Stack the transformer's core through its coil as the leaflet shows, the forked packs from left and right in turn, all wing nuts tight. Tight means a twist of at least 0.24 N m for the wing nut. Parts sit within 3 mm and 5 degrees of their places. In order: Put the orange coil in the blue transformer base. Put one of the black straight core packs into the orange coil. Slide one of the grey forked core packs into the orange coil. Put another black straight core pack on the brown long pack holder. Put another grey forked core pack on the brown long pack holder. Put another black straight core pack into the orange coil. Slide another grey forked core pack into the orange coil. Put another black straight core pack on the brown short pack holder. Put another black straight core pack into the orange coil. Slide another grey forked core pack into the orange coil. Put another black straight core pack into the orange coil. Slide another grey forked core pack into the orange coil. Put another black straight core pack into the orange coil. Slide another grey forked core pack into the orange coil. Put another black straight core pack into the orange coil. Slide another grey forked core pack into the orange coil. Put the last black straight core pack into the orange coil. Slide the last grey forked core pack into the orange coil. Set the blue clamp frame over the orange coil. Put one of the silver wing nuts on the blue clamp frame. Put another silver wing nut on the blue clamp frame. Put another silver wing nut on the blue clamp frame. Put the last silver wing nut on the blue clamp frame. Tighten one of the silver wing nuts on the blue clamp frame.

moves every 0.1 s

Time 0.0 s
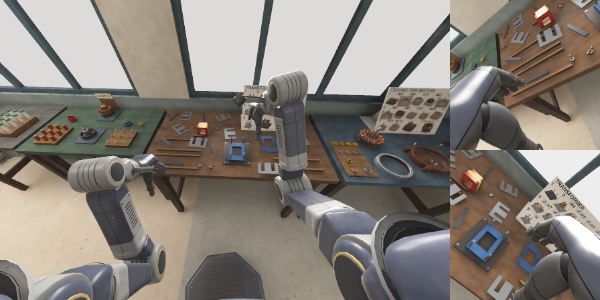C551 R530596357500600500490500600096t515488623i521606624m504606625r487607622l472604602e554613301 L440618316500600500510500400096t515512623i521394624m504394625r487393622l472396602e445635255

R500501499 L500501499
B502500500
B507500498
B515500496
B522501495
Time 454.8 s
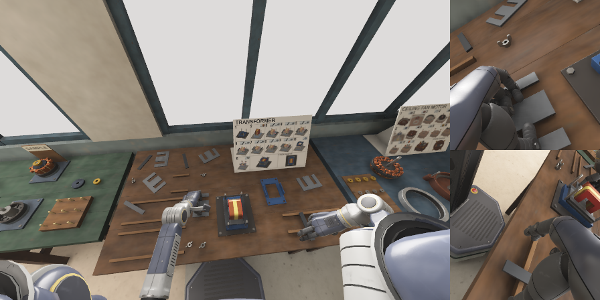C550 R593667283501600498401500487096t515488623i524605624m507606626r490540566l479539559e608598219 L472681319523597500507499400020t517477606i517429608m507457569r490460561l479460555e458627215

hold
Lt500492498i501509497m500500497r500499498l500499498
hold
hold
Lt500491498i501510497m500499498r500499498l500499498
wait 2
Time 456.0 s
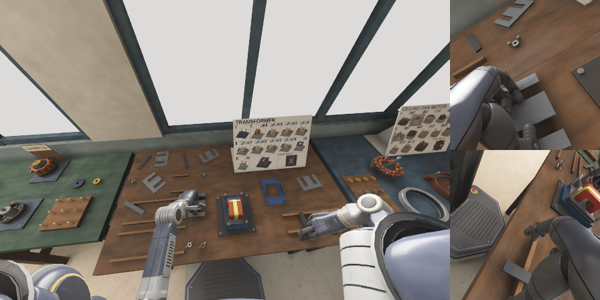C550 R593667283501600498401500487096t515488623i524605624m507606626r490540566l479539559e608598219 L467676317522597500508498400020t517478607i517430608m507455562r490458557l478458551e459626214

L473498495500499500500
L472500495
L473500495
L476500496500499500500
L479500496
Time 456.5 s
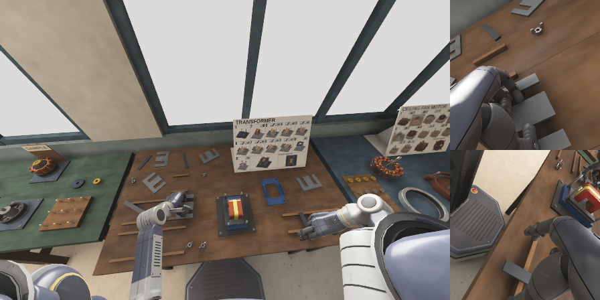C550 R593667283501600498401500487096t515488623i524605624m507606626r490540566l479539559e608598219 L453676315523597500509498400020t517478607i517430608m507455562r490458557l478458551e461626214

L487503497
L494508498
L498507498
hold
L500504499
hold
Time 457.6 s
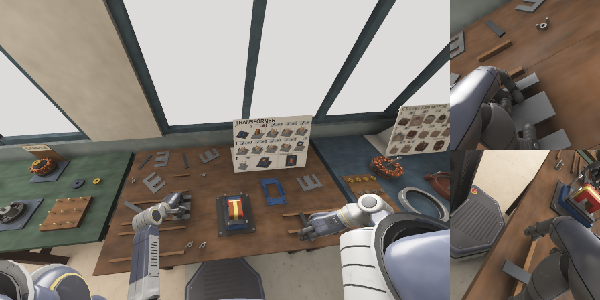C550 R593667283501600498401500487096t515488623i524605624m507606626r490540566l479539559e608598219 L451677314522597500509498400020t517478607i517430608m507455562r490458557l478458551e461626214

L499502499t500492497i501507497
Lt500497499i500502499
Lt500501500i500499500
Lt500503500i500498500
Li500497500
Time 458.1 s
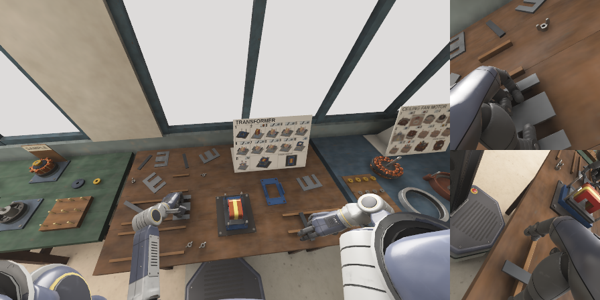C550 R593667283501600498401500487096t515488623i524605624m507606626r490540566l479539559e608598219 L451676315522597500509498400022t516479607i517429608m507455562r490458557l478458551e461626214

Lt500501500m500501503r500501502l500501501
Lm500501506r500501504l500500503
Lt500499499l500501504
Lm500500506r500503504
Li500500499m500500506r500501505l501502504
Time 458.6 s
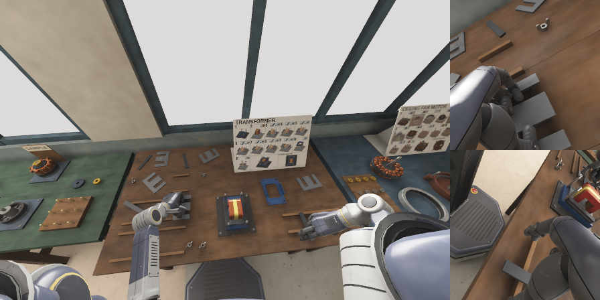C550 R593667283501600498401500487096t515488623i524605624m507606626r490540566l479539559e608598219 L451676315522597500509498400023t516480607i517427608m507456569r490459561l478459555e461626214

hold
Lr500499503l501501503
Lm500500501l500500502
L500504500
Ll500500501
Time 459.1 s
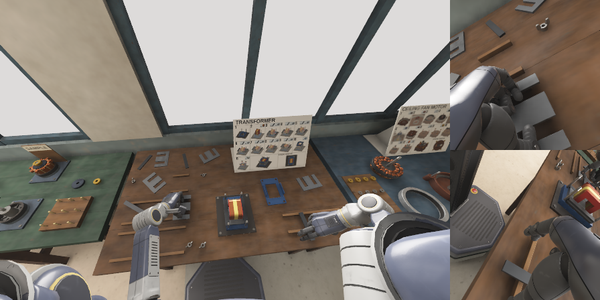C550 R593667283501600498401500487096t515488623i524605624m507606626r490540566l479539559e608598219 L451677315522597500509498400023t516480606i517427607m507456574r491460565l479461559e461626214

hold
L499503499
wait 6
L500499499
L500494498
L498488497501500501500
L496483497501500503500
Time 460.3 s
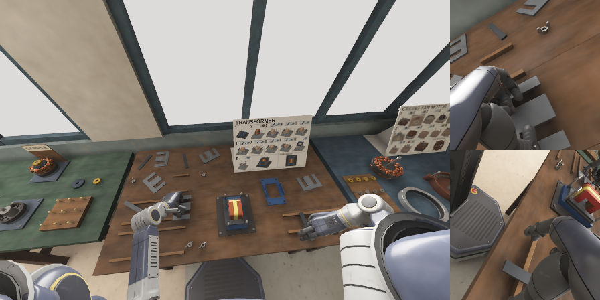C550 R593667283501600498401500487096t515488623i524605624m507606626r490540566l479539559e608598219 L451673314522598501509499400023t516480606i517427607m507456574r491460565l479461560e461626214

L496486498501500503500
L498492499
L499498500
L499501500500501500500
hold
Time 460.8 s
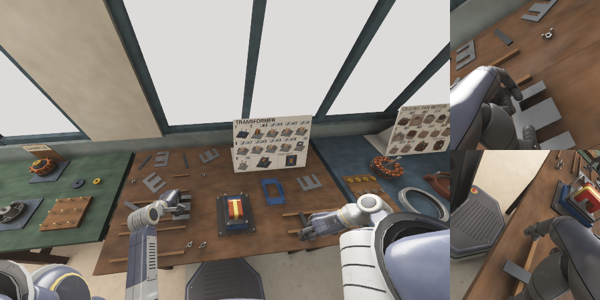C550 R593667283501600498401500487096t515488623i524605624m507606626r490540566l479539559e608598220 L450668314519598502509500400023t516480606i517427607m507456574r491460565l479461560e461626213

hold
hold
hold
L499502499
L499501500
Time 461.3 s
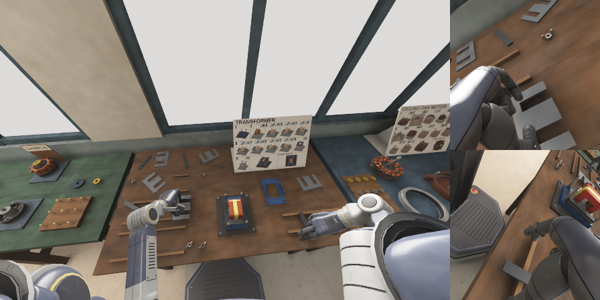C550 R593667283501600498401500487096t515488623i524605624m507606626r490540566l479539559e608598219 L450668314519598502508500400023t516480606i517427607m507456574r491460565l479461560e461626213

hold
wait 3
Lt500501502i499498504
Lt501507511i498489513
Lt501519517i498477517
Lt500528514i500475512
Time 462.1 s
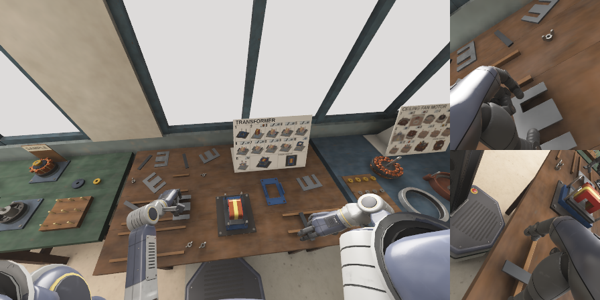C550 R593667283501600498401500487096t515488623i524605624m507606626r490540566l479539559e608598219 L450668314519598502508500400037t517487618i514414621m507456574r491460565l479461560e461626213

Lt499525506i501481503
Lt499513500i501491499
Lt498505499
hold
hold
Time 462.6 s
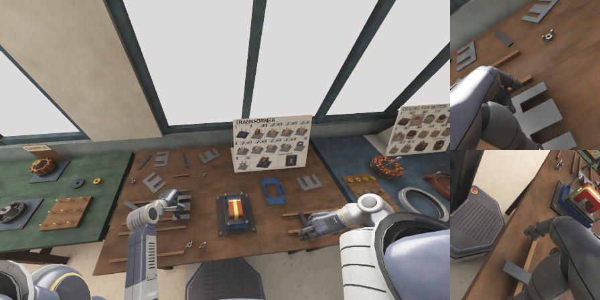C550 R593667283501600498401500487096t515488623i524605624m507606626r490540566l479539559e608598219 L450668314519598502508500400070t515511623i515396624m507456574r491460565l479461560e461626213

Lt500501500
hold
hold
hold
hold
L499505499t500495501i500503501
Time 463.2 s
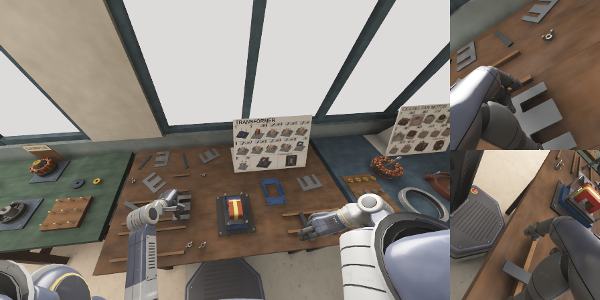C550 R593667283501600498401500487096t515488623i524605624m507606626r490540566l479539559e608598219 L450668314519598502508500400071t515512623i515396624m507456574r491460565l479461560e461626213

L499507499t500487501i500512501
L499509499t500486501i500512501
L500510499t500489500i500511500
L500509500t500491499i500510499
L499507500t500488500i500511500
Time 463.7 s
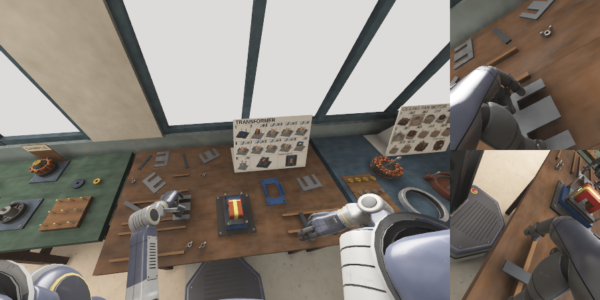C550 R593667283501600498401500487096t515488623i524605624m507606626r490540566l479539559e608598219 L450671314519598501508500400047t515496624i515412626m507456574r491460565l479461560e461626213

Lt500488500i500512500
Lt500488500i500505500
Lt500497500i500505500
Lt500498500i500504500
Lt500498500
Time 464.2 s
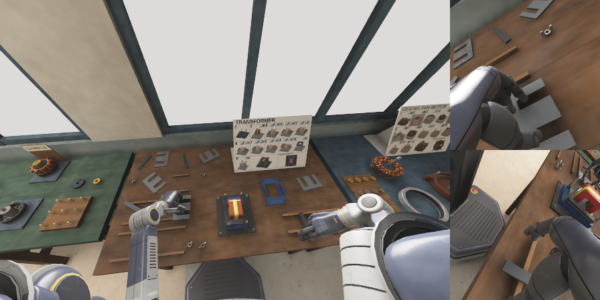C550 R593667283501600498401500487096t515488623i524605624m507606626r490540566l479539559e608598219 L450671314519598502508500400028t515483625i515424625m507456574r491460565l479461560e461626213

Lt500496499i500504499
Lt500498500i499500500
L500504499
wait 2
L499503499
hold
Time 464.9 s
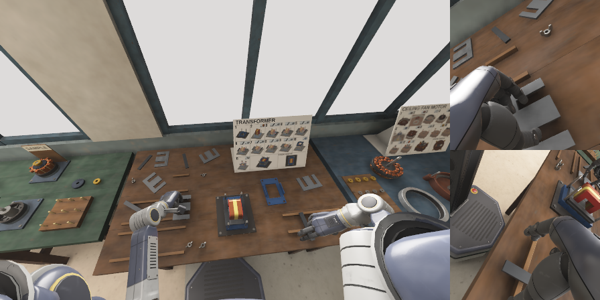C550 R593667283501600498401500487096t515488623i524605624m507606626r490540566l479539559e608598219 L450671314519598502508500400025t515481624i515426625m507456574r491460565l479461560e461626213

hold
hold
hold
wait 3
L499504499
L498505499500499501500
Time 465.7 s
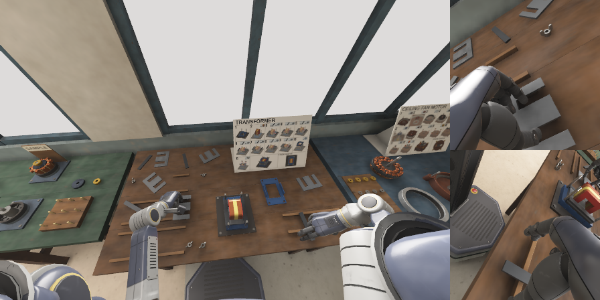C550 R593667283501600498401500487096t515488623i524605624m507606626r490540566l479539559e608598219 L450672314519598502508500400025t515481624i515426625m507456574r491460565l479461560e461626213

L498506499
L499506499
L499506499
L500507499
L500507499
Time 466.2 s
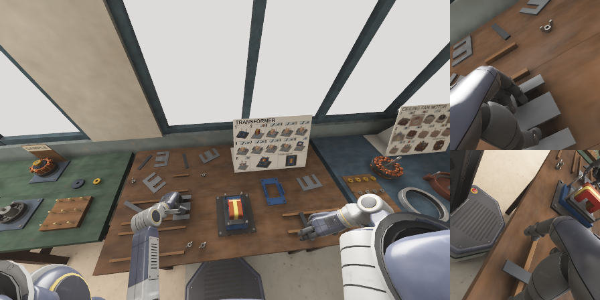C550 R593667283501600498401500487096t515488623i524605624m507606626r490540566l479539559e608598220 L449674314518598502509500400025t515481624i515426625m507456574r491460565l479461560e462626213

L500504499
L499505500
L499506500
hold
L500503499
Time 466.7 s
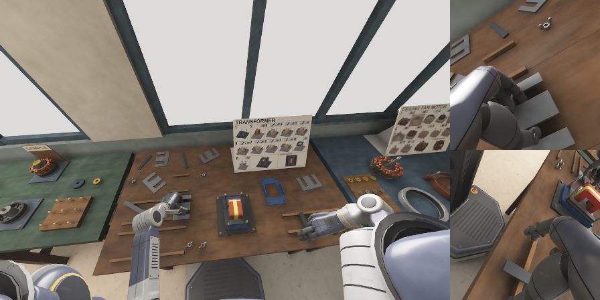C550 R593667283501600498401500487096t515488623i524605624m507606626r490540566l479539559e608598220 L449676314518598502509500400024t515480624i515426625m507456574r491460565l479461560e461626213

hold
Lt499501500
Li501500500
hold
Lt500502500
hold
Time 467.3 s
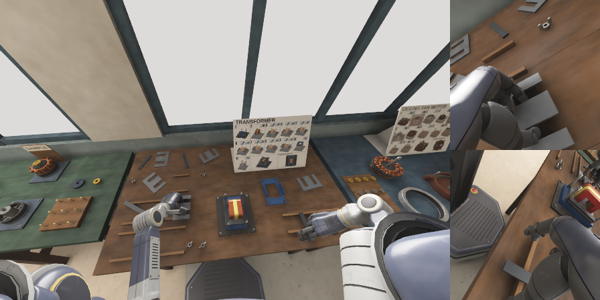C550 R593667283501600498401500487096t515488623i524605624m507606626r490540566l479539559e608598219 L450676314518598502509500400023t515479624i515426625m507456574r491460565l479461560e461626213

Li499499500
Lt500502500
hold
Lt500496500i500505500
hold
Lt500496500i500505500
L499501499
Lt501491498i502510498m500500498r500500498l500500498
Lt501485496i502516495m500500497r500500497
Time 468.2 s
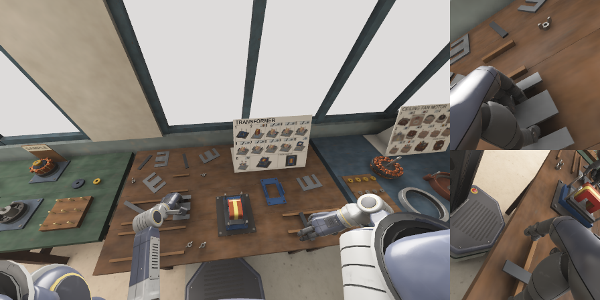C550 R593667283501600498401500487096t515488623i524605624m507606626r490540566l479539559e608598219 L450676314518598502509500400019t515477624i515429626m507456573r491460565l479461559e462626213

Lt501484496i502517495m500500497l501500497
Lt501483496i502517496m500500497r500500497
Li502515496m500500497r500500497l501499497
L499500500m500500497
L499499500t501486497i501510498m500500497r499500497l500500498
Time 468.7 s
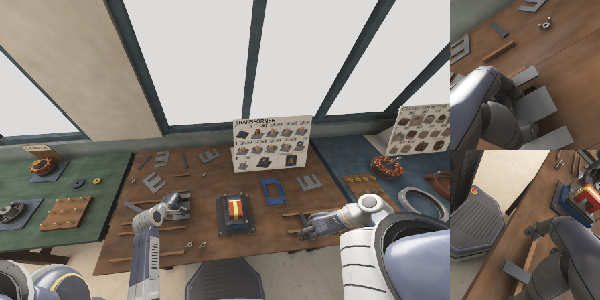C550 R593667283501600498401500487096t515488623i524605624m507606626r490540566l479539559e608598219 L450675314518598501509500400011t515472623i516437623m507456568r491460560l479460555e462626213

Lm500500497l500500498
Lm500500497r500499497l500500498
hold
Lt502486496m500499497l500499498
hold
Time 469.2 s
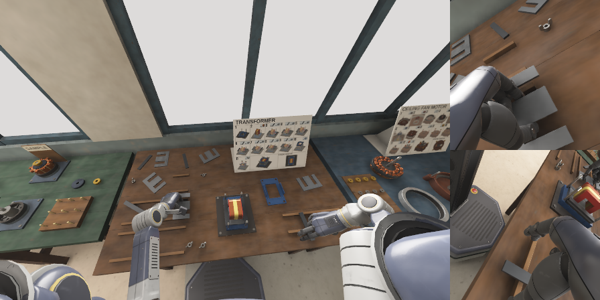C550 R593667283501600498401500487096t515488623i524605624m507606626r490540566l479539559e608598219 L450675314518598502509500400011t515472624i516436624m507455563r491459557l479459552e462626213

L499501499r499499499
L499500499
L499498499
L500496500r500498499l500499499
L500496500
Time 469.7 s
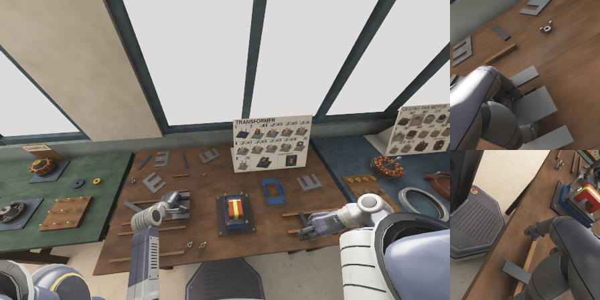C550 R593667283501600498401500487096t515488623i524605624m507606626r490540566l479539559e608598219 L450673314518598502509500400012t515472624i516436624m507455562r490457556l478458551e461626213

L499499499
hold
hold
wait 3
L500504499
hold
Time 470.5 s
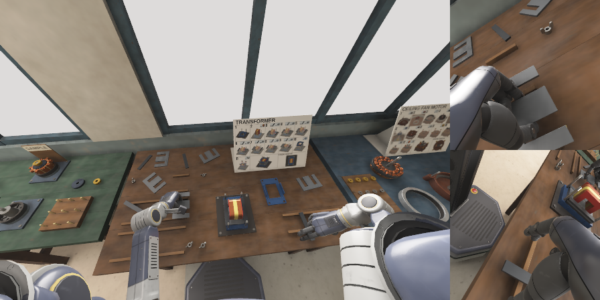C550 R593667283501600498401500487096t515488623i524605624m507606626r490540566l479539559e608598219 L450673314518598502509500400012t515472624i516436624m507455562r490457556l478458550e461626213

hold
L499502499
hold
hold
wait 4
L503500499496500499500
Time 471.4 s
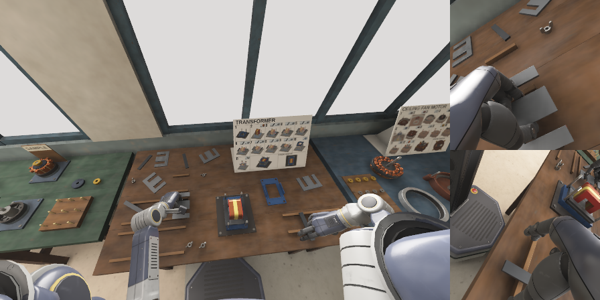C550 R593667283501600498401500487096t515488623i524605624m507606626r490540566l479539559e608598219 L450673314518598501509499400012t515472624i516436624m507455562r490457556l478458550e461626213

L507497498492500498500
L509494499488500497500
L512494499486501497500
L517495496489500498500
L522497493494500499500
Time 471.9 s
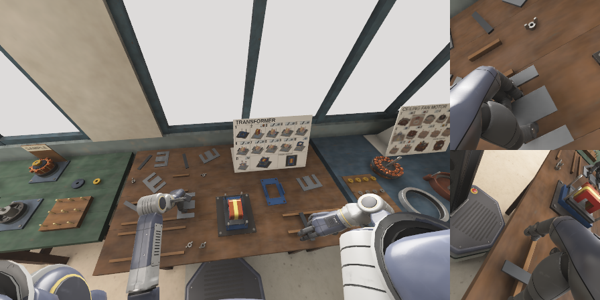C550 R593667283501600498401500487096t515488623i524605624m507606626r490540566l479539559e608598219 L458669312522596481509479403011t515472624i516436624m507455562r490457556l478458550e455629220

L524498491
L525498490t503486496
L525498490
L525498491
L524498491
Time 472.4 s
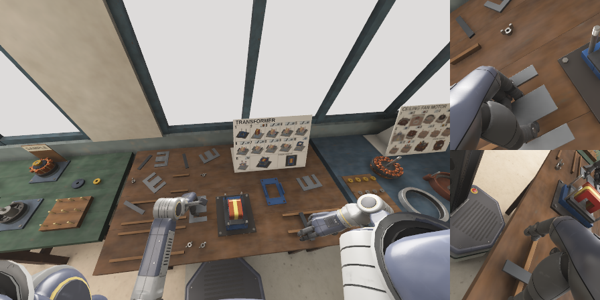C550 R593667283501600498401500487096t515488623i524605624m507606626r490540566l479539559e608598219 L472669308522595480508478403011t516472624i516436624m507455562r490457556l478458550e455628216

L524497491
L525497491
L525498491
L522499495e499500500
L520500499
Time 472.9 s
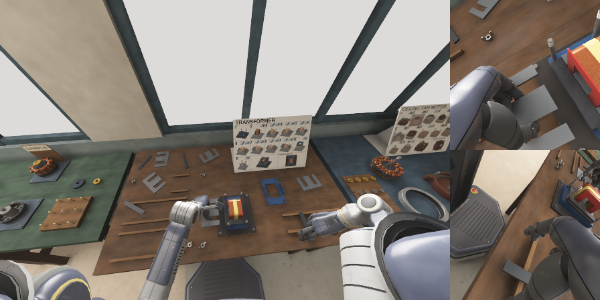C550 R593667283501600498401500487096t515488623i524605624m507606626r490540566l479539559e608598220 L485668304522596480509478403011t517472624i516436624m507455562r490457556l478458550e454627214

L515501501
L510501500
L504500500
hold
Lt500486496
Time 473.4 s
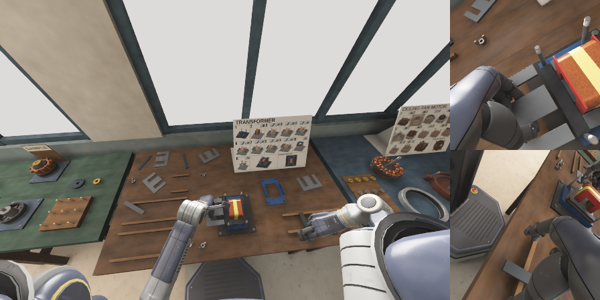C550 R593667283501600498401500487096t515488623i524605624m507606626r490540566l479539559e608598219 L489668304522595480508478403011t517472624i516436624m507455562r490457556l478458550e453628216

hold
hold
hold
L499499499
L499498499
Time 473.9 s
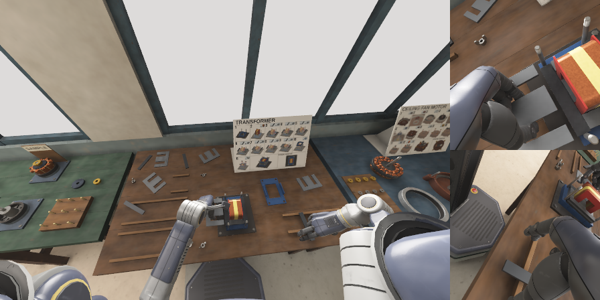C550 R593667283501600498401500487096t515488623i524605624m507606626r490540566l479539559e608598219 L489668304522595480508478403011t515472624i516436624m507455562r490457556l478458550e453628216

hold
hold
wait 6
L501499499
L502499500
L503499500499500500500
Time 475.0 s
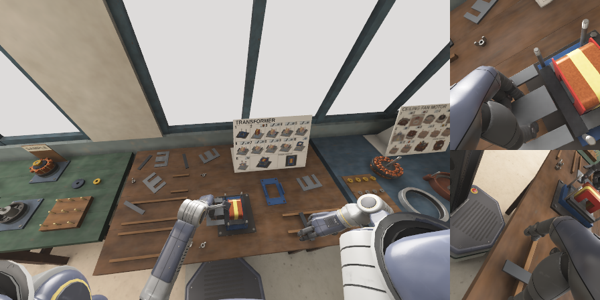C550 R593667283501600498401500487096t515488623i524605624m507606626r490540566l479539559e608598219 L490667305522595480509478403011t515472624i516436624m507455562r490457556l478458550e452628217

L504499499
L505499500499500501500
L505500500
L505500500
L505499500
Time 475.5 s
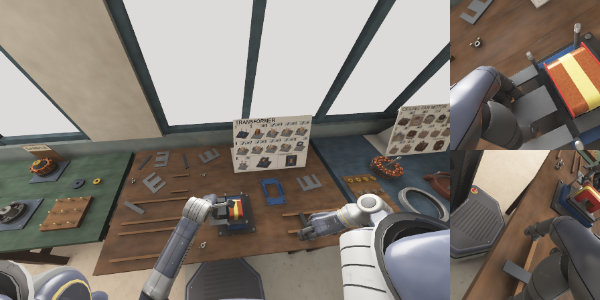C550 R593667283501600498401500487096t515488623i524605624m507606626r490540566l479539559e608598219 L493667305521595478509476403011t515472624i516436624m507455562r490457556l478458550e450629221

L505499500
L505500500
L504500500
L504500500
L504500500
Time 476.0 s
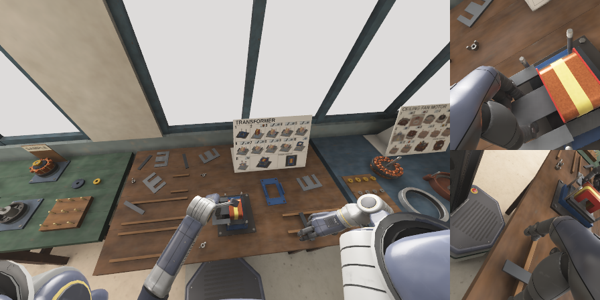C550 R593667283501600498401500487096t515488623i524605624m507606626r490540566l479539559e608598219 L496667305521595478509476403011t515472624i516436624m507455562r490457556l478458550e448630224

L504500500t502485496i501509498
L504499500
L505499499
L505500499
L504500500
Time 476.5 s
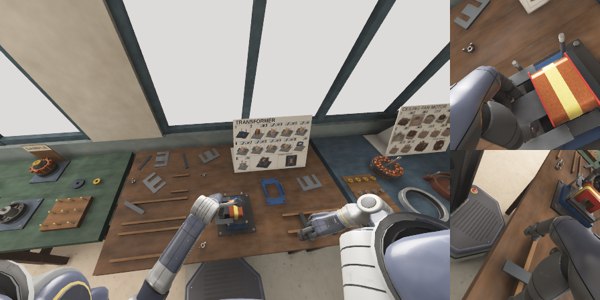C550 R593667283501600498401500487096t515488623i524605624m507606626r490540566l479539559e608598219 L499667306521595478509476403011t516471624i515435625m507455562r490457556l478458550e447630227

L504500500
L504500499
L504500499
L504500499
L504500500
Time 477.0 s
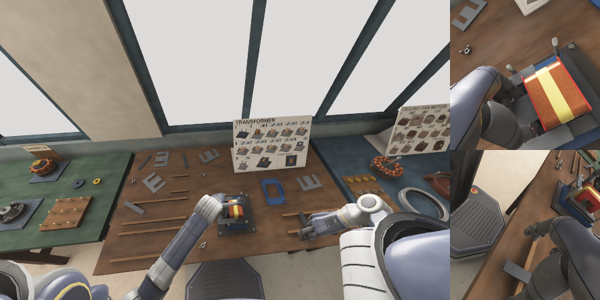C550 R593667283501600498401500487096t515488623i524605624m507606626r490540566l479539559e608598219 L502667306521595478509476403011t516471624i515435625m507455562r490457556l478458550e446630230

L504501500
L502501499
L501501499
L499500499
L498500499
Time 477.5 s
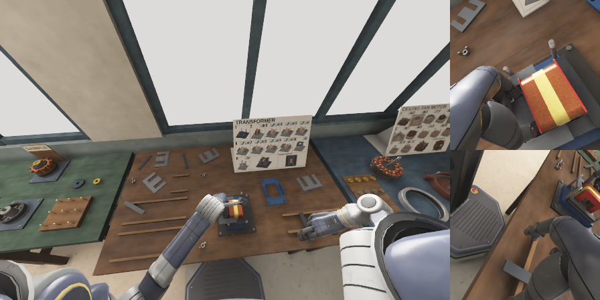C550 R593667283501600498401500487096t515488623i524605624m507606626r490540566l479539559e608598219 L503667306521595478509476403011t516471624i515436624m507455562r490457556l478458550e445631232

hold
hold
hold
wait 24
L499500499503500500500t501488496i502508498
L499501499506500500500t500495499i500504500
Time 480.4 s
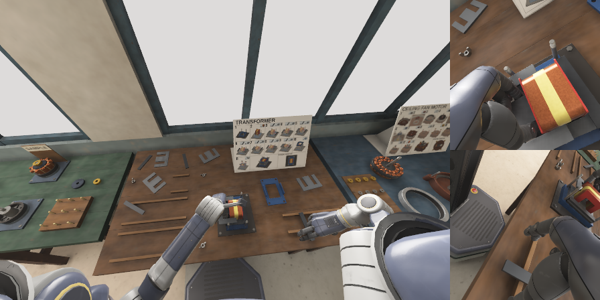C550 R593667283501600498401500487096t515488623i524605624m507606626r490540566l479539559e608598219 L502667306521596481509479403011t516471624i516436624m507455562r490457556l478458550e445630230

L499501499507500500500t500501500i500499500
L499501499506500501500
L499502500506500501500t500501500i500498500
L499502499507499500500t500499500i500499500
L500501499507499500500t501503500i500496501
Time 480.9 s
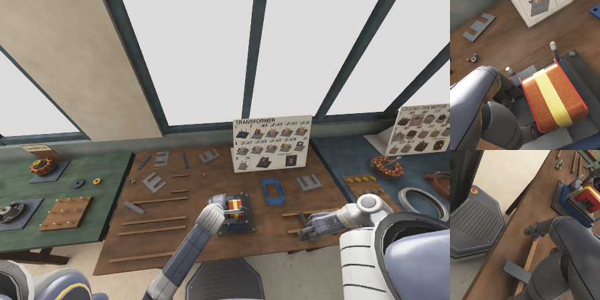C550 R593667283501600498401500487096t515488623i524605624m507606626r490540566l479539559e608598219 L502667307520598493510491401014t515474624i515434624m507455562r490457556l478458550e448629221

L500501499506500501500i500494500
L500501499506500501500t501507500i500491501m500501505r500502504l500502504
L499502499506500500500t500505500i500491500m500502507l500501503
L499501500504500500500t499504500i499491500m500501508r500502507l501502506
Lt499505500i499491500m499500506r500501504l501501503
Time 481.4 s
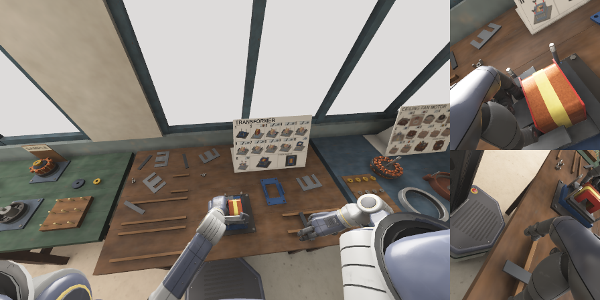C550 R593667283501600498401500487096t515488623i524605624m507606626r490540566l479539559e608598220 L503667307519598502510500400019t516476624i515429625m507457570r490459561l478460555e450628215

Li499491501m499500505r500500504l500500502
Lt499507501i500491501r500500502l500500502
Lt498508501i499490500r500500502
Lt498509501r500500502
Lt498509501i499490500l500500502
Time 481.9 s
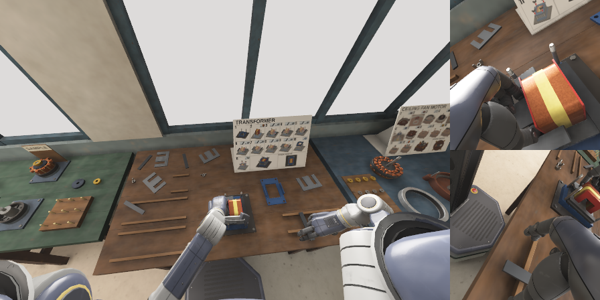C550 R593667283501600498401500487096t515488623i524605624m507606626r490540566l479539559e608598220 L503667307519598502510500400020t515477624i515428625m506457574r490459565l478460558e450628215

Lt498510501i499489500r500501501
hold
Lt500500501i500499500
L499501500t501494499i501506499m500500498r500500498l501500498
L499501499t501490498i501510498m500500497r500500497
Lt501493499i501508499m500500497r500500497l501500497
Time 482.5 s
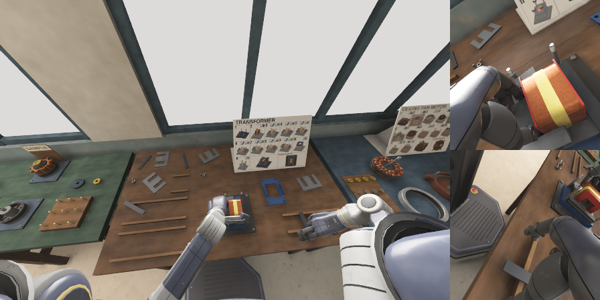C550 R593667283501600498401500487096t515488623i524605624m507606626r490540566l479539559e608598220 L503667307519598502510500400016t516474624i515429625m506457572r490460564l479460558e450628215

Lt499505501i499499501m500500502r500500502l500500501
Lm500500502r500500502
Lt499506501m500500502
Lm500499501r500500501l500500501
Li500500499
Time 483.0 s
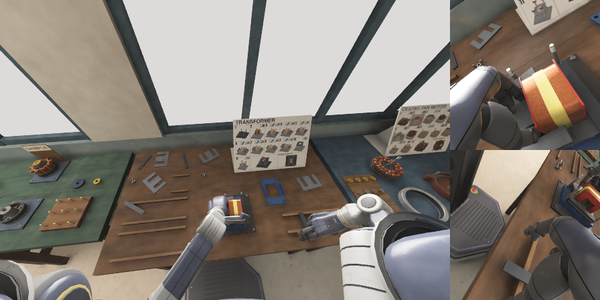C550 R593667283501600498401500487096t515488623i524605624m507606626r490540566l479539559e608598220 L503667307519598502510500400022t515479625i515427626m506457573r490460566l479460559e450628215

hold
Lm500500501
hold
hold
Li500501499
hold
hold
Li500501500
Lt499504500
Lt499506500i500499500
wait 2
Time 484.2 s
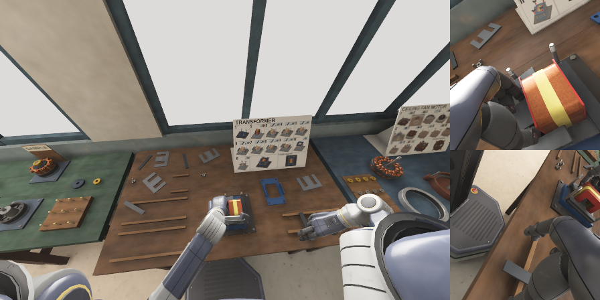C550 R593667283501600498401500487096t515488623i524605624m507606626r490540566l479539559e608598219 L503667307519598502510500400022t515479624i515428625m506457574r490460566l479460559e450628215

Lt499506500
Lt499507500
Li500498499
hold
Lt499508501
Li500497500
Li500497500
Lt499509501
Lt499510501i500496500
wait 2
Lt499511500
hold
Li500495500
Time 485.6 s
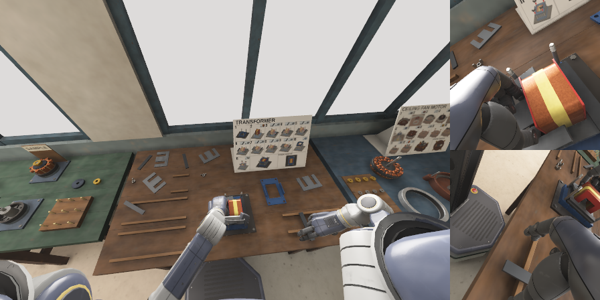C550 R593667283501600498401500487096t515488623i524605624m507606626r490540566l479539559e608598220 L503667307519598502510500400022t515479624i515428625m506457574r490460566l479460559e450628215

Lt499512501
hold
Li499494500
Lt499513501
hold
Li499493500
Lt499514501
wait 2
Lt499515501
Li500492501
Li500492500
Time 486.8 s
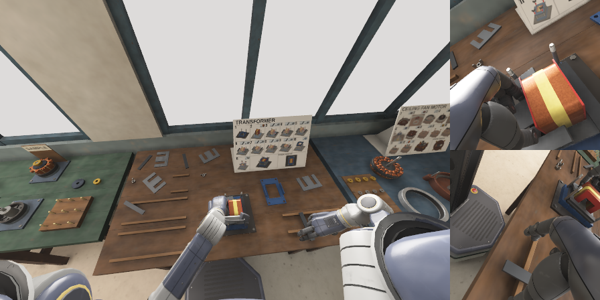C550 R593667283501600498401500487096t515488623i524605624m507606626r490540566l479539559e608598219 L503667307519598502510500400022t515479625i515427626m506457574r490460566l479460559e450628215

Lt499516500
hold
Li500502500
Lt500495500i500505500m500500499
Lt501485498i501511499m500500497r500500497l500500498
Lt502479496i502515497
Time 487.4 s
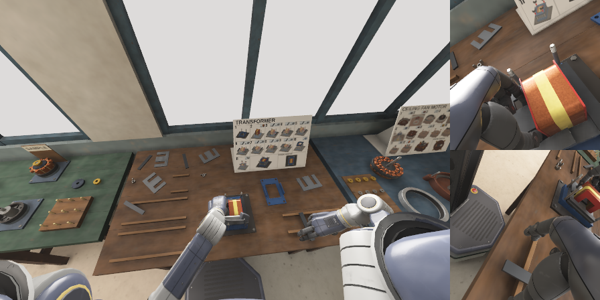C550 R593667283501600498401500487096t515488623i524605624m507606626r490540566l479539559e608598219 L503667306519598502510500400025t515482625i515427625m506457573r490460565l479460559e450628215

Lt501481496i501514497m500500497r500500497l501500497
Lt499506501i499496501m500500502r500500502l500500502
Lt498512502i498491502r500500502l500500502
Lt499514502i499490502
Lt499509501i499493501r500500501
